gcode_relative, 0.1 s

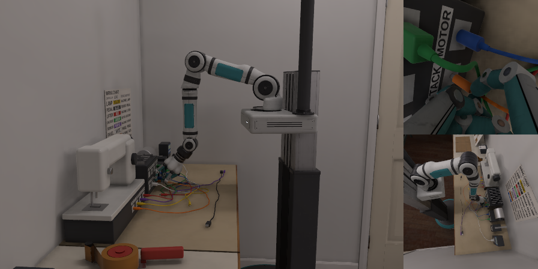R 571 -125 40, 61 -10 -78, -54 67 -51, 23, tips 0 24 114, 11 -1 133, -16 -18 81, -3 10 133, -27 -9 147. Base. Camera 384 1657 561, -1 -99 -15, -100 1 0

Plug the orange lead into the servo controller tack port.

G91 G1 X1.8 Y0.4 Z0.2 A0.0 B0.0 C0.0 S19.8
